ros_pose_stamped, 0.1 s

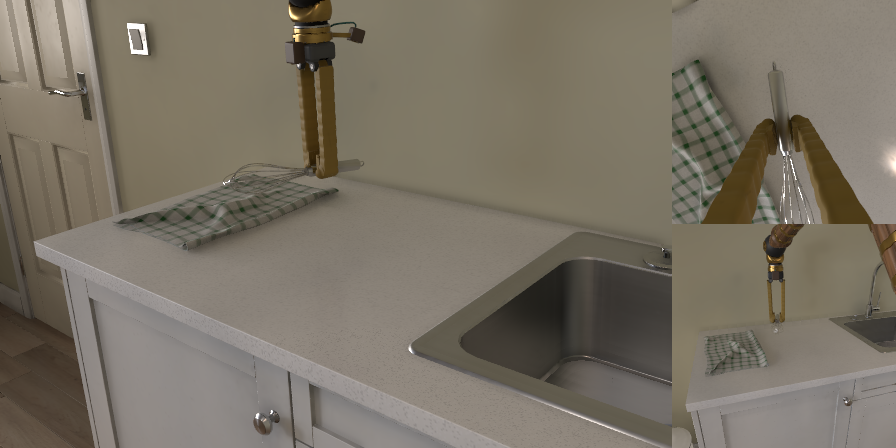R 952 82 1026, 0 -1 -100, -26 -96 1, 19. Camera 24 -800 1377, 69 64 -34, 66 -75 -5
pose: {position: {x: 0.9522, y: 0.0817, z: 1.0264}, orientation: {x: 0.991, y: -0.133, z: 0.001, w: 0.005}}
gripper: {position: 0.0188}

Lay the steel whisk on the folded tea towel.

pose: {position: {x: 0.9502, y: 0.1290, z: 1.0232}, orientation: {x: 0.993, y: -0.116, z: 0.001, w: 0.001}}
gripper: {position: 0.0004}
